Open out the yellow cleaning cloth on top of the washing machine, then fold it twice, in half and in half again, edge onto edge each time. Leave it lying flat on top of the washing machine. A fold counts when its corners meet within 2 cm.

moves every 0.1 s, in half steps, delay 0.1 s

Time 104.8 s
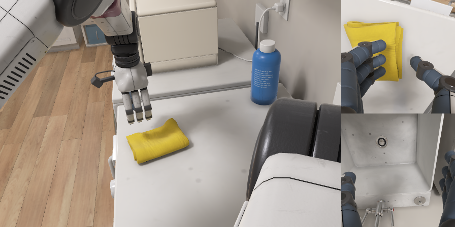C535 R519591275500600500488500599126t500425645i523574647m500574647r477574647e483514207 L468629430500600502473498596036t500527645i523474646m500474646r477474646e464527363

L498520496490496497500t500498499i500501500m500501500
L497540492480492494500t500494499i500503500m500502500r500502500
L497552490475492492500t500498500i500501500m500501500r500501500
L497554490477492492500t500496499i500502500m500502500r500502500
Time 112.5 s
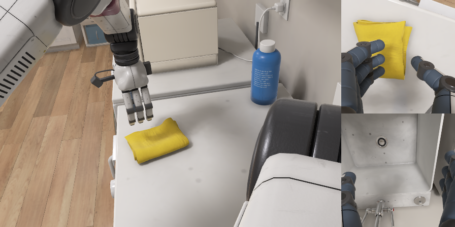C535 R519591275500600500488500599126t500425645i523574647m500574647r477574647e483514207 L470629430501600496469504595039t500529645i523472647m500472647r477472647e465530366

L540536547506498502500e510550529
L533538541506498500500e510548525
L522536528504498500500e509542517
L511534513e503528514
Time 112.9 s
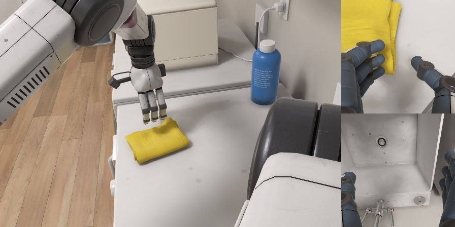C535 R519591275500600500488500599126t500425645i523574647m500574647r477574647e483514207 L477637439500600499467501594039t500529645i523472647m500472647r477472647e467541371

L506528504e499516510
L504516504e500510506
L508506505e502508500
L510502505
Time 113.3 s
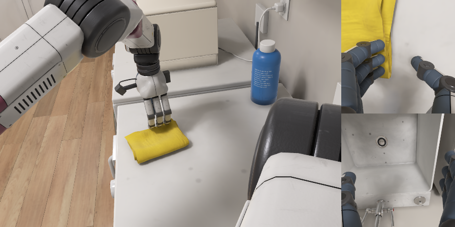C535 R519591275500600500488500599126t500425645i523574647m500574647r477574647e483514207 L479642440499600500467500594039t500529645i523472647m500472647r477472647e467544373

L510500505
L508500505
L508500505
L510502505
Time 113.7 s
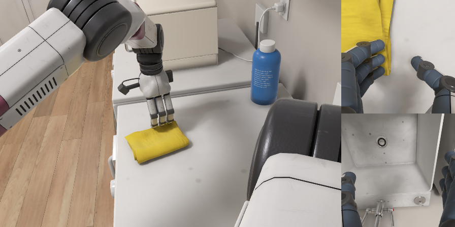C535 R519591275500600500488500599126t500425645i523574647m500574647r477574647e483514207 L480642441500600500467500594039t500529645i523472647m500472647r477472647e468546373

L510502505
L510500505
L510500505
L506500504
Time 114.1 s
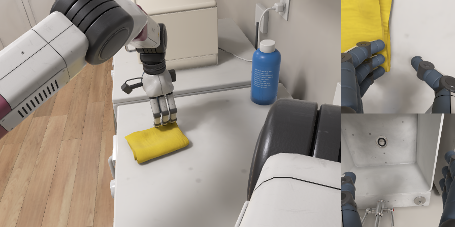C535 R519591275500600500488500599126t500425645i523574647m500574647r477574647e483514207 L483642442500600500467500594039t500529645i523472647m500472647r477472647e468547373

hold
hold
hold
L500490500
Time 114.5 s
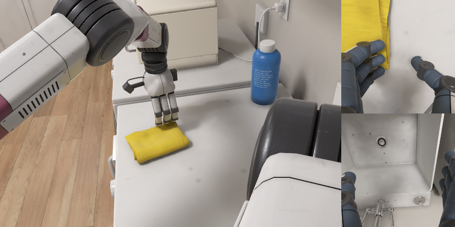C535 R519591275500600500488500599126t500425645i523574647m500574647r477574647e483514207 L483642443500600500467500594039t500529645i523472647m500472647r477472647e468548374

L500478500
L500458498
L498438498
L491422489
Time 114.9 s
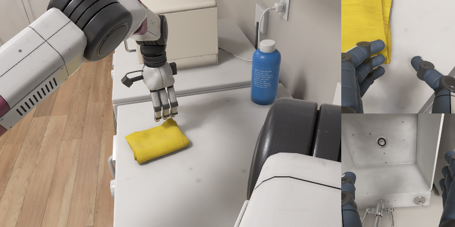C535 R519591275500600500488500599126t500425645i523574647m500574647r477574647e483514207 L483633442500600500467500594039t500529645i523472647m500472647r477472647e468543372

L484416479e486434471
L473416466e485426461
L465422461
L469436463
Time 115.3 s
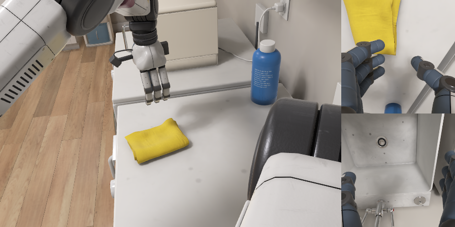C535 R519591275500600500488500599126t500425645i523574647m500574647r477574647e483514207 L477615436500600500467500594039t500529645i523472647m500472647r477472647e465528363

L476456472
L489476485
L496492496
hold
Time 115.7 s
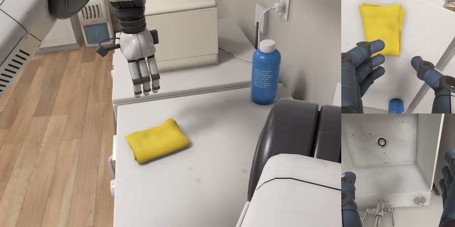C535 R519591275500600500488500599126t500425645i523574647m500574647r477574647e483514207 L474609432500600500467500594039t500529645i523472647m500472647r477472647e464523359

hold
L494524496t500494500i500505500m500505500r500504500
L487550489m500506500r500505500
L479574484498500498500i500505500r500505500e499512516
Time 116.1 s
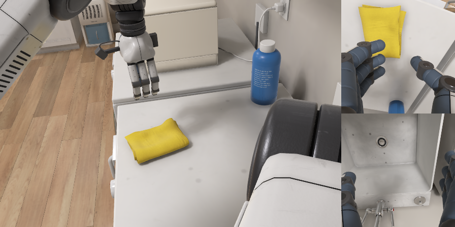C535 R519591275500600500488500599126t500425645i523574647m500574647r477574647e483514207 L473614431500600500467500594033t500526645i523475647m500475647r477475647e465524359

L475588482496500498500t500496499i500502500m500503499r500502500e496518526
L475594480t500499500i500502500r500502500e500524526
L475590480498500500500e500526526
L483574485
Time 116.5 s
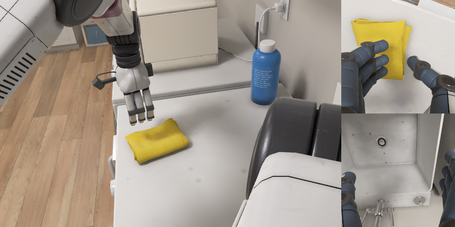C535 R519591275500600500488500599126t500425645i523574647m500574647r477574647e483514207 L468634427501600497467503594027t500523645i523478647m500479646r477478647e464528365

L490558493
L496542498
L498530498
L500514500
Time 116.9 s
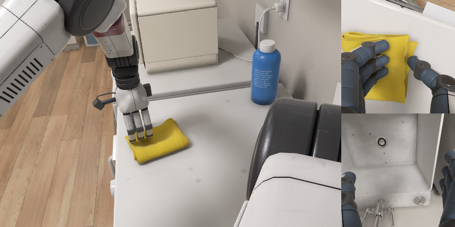C535 R519591275500600500488500599126t500425645i523574647m500574647r477574647e483514207 L466644426501600497467503594027t500523645i523478647m500479646r477478647e465533368

L500504500
hold
hold
L502500494498500498500t500495500i500504500m500503501r500504500
L505500490t500494500i500505500m500504501r500505500
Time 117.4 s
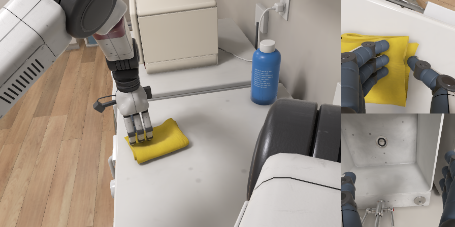C535 R519591275500600500488500599126t500425645i523574647m500574647r477574647e483514207 L467644425501600497467504594026t500523645i523479647m500479646r477479647e465533368

L505500488504500502500t500494499i500505500m500504500r500505500
L505498488514500505500t500494500i500505500m500505500r500505500
L503498490514500505500t500494500i500505500m500505500r500505500
L502498494510500505500t500495500i500505500m500505500r500505500
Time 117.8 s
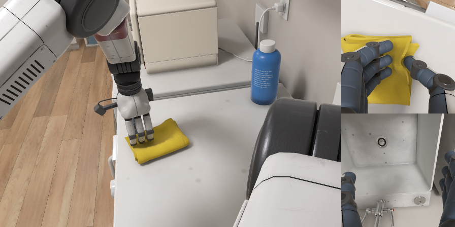C535 R519591275500600500488500599126t500425645i523574647m500574647r477574647e483514207 L467644423499600504467496594012t500515645i523486647m500486647r477486647e467532364

L500500498506500502500t500498500i500502500m500502500r500502500
L500498500t500495498i500503499m500502499r500502499
L500486500t500491496i500504498m500504498r500504498
L502476500t500489495i500506498m500506498r500505498
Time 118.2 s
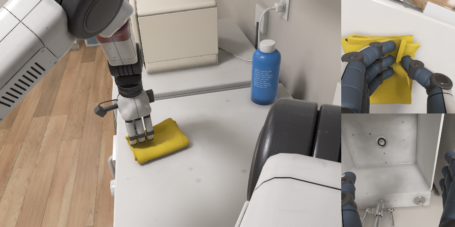C535 R519591275500600500488500599126t500425645i523574647m500574647r477574647e483514207 L467642423498600506467494594004t500510644i523490645m500488646r477489646e469531361

L504472502500502500500
L506476506500504500500e494488496
L507492509500506500500e493498508
L505510508500508500500
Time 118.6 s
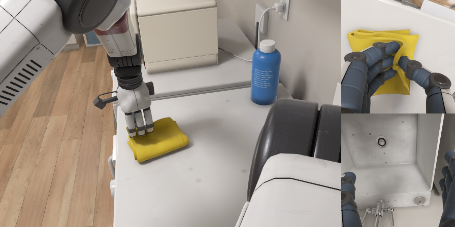C535 R519591275500600500488500599126t500425645i523574647m500574647r477574647e483514207 L469638424498600506469494595003t500509643i523493645m500488646r477491645e468529360

L504518504
L502520502
L500520500t500494498
L500518500
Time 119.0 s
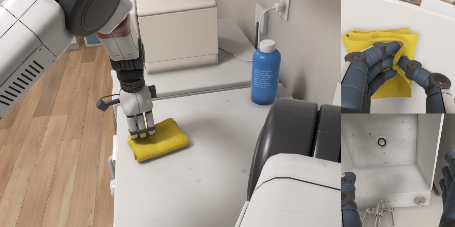C535 R519591275500600500488500599126t500425645i523574647m500574647r477574647e483514207 L469643425498600506472494596003t500509643i523493645m500488646r477491645e468531362

L500512500
hold
Lt500495498i500499501m500505499
Lt500496498r500501500
hold
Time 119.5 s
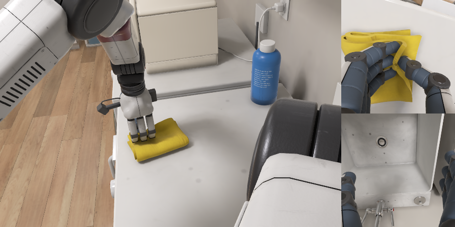C535 R519591275500600500488500599126t500425645i523574647m500574647r477574647e483514207 L469644425498600506472494596003t500509644i523493645m500488647r477491645e468532363

Lt500496499m500504499
L500500500498500500500t500497499i500499500
L498500506492500499500t500502500i500495501m500500499r500496501
L497502512486500497500t500512501i500487501m500492500r500488501
L497502512t500518501i500483501m500487500r500483501
L497502508t500517501i500485501m500487500
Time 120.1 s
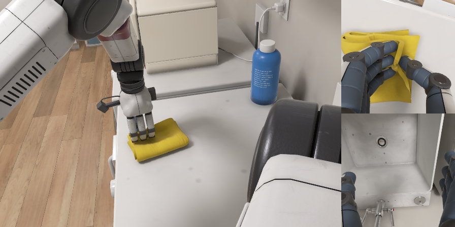C535 R519591276500600500488500599126t500425645i523574647m500574647r477574647e483514207 L468644426500600499472501596018t500517645i523483646m500482647r477482646e466534367

L498500504m500489500
L500500506m500494500
L499500508i500498500m500498500
L497500508m500501500
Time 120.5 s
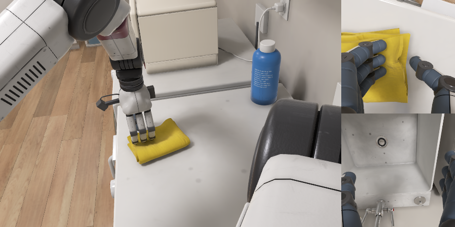C535 R519591275500600500488500599126t500425645i523574647m500574647r477574647e483514207 L468644427500600499472501596038t500528645i523474647m500472647r477474646e466534368

L498500506
hold
L500500502
hold
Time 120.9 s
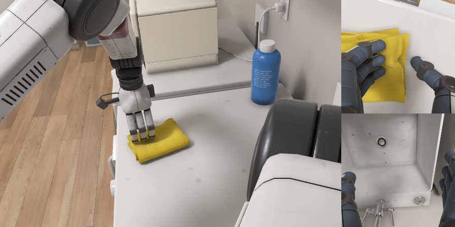C535 R519591275500600500488500599126t500425645i523574647m500574647r477574647e483514207 L468644428500600499472501596038t500528645i523473647m500473647r477474646e466535368

L500496502
L500494500
L500492500
L500488500
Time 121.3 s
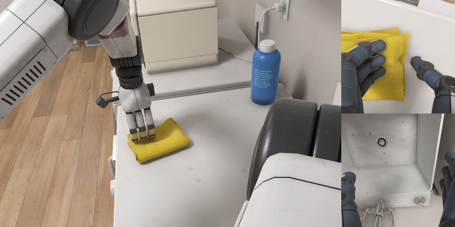C535 R519591275500600500488500599126t500425645i523574647m500574647r477574647e483514207 L468643429500600499472500596037t500528645i523473647m500473646r477474646e466534368

L500476500
L500462500
L498448500e489470487
L496438500
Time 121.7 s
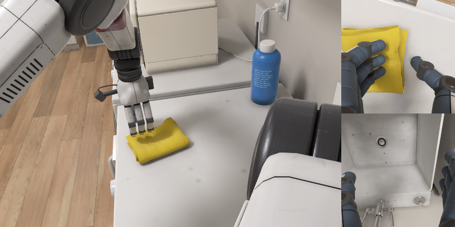C535 R519591275500600500488500599126t500425645i523574647m500574647r477574647e483514207 L468635429500600499471500596037t500528645i523473647m500473646r477474646e465530365

L490432499
L484426499
L478424498
L474426498
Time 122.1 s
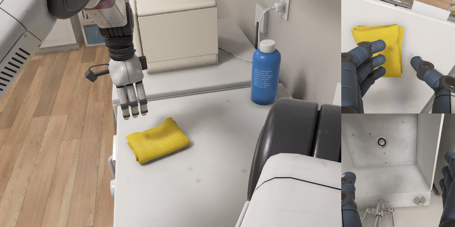C535 R519591275500600500488500599126t500425645i523574647m500574647r477574647e483514207 L464617428500600500472500596037t500528645i523473647m500473646r477474646e462521360

L478440498
L484456501e501488482
L492476501e509500487
hold
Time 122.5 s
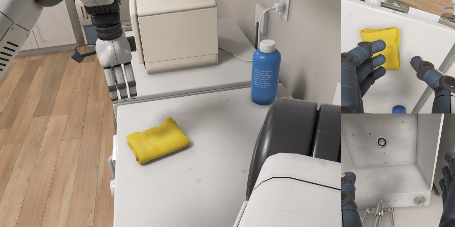C535 R519591275500600500488500599126t500425645i523574647m500574647r477574647e483514207 L461609428500600500472500596037t500528645i523473647m500473646r477474646e461518356

hold
hold
hold
hold
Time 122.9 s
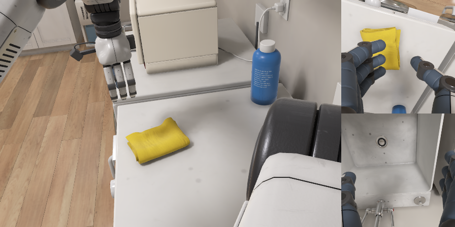C535 R519591275500600500488500599126t500425645i523574647m500574647r477574647e483514207 L461609428500600500472500596037t500528645i523473647m500473646r477474646e461518356

hold
hold
hold
hold
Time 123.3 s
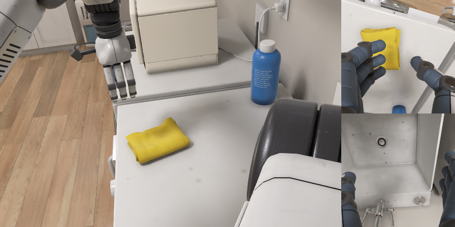C535 R519591275500600500488500599126t500425645i523574647m500574647r477574647e483514207 L461609428500600500472500596037t500528645i523473647m500473646r477474646e461518356

hold
hold
hold
hold
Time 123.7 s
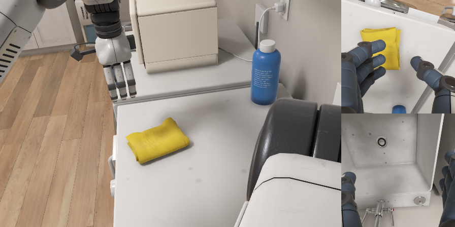C535 R519591275500600500488500599126t500425645i523574647m500574647r477574647e483514207 L461609428500600500472500596037t500528645i523473647m500473646r477474646e461518356

done
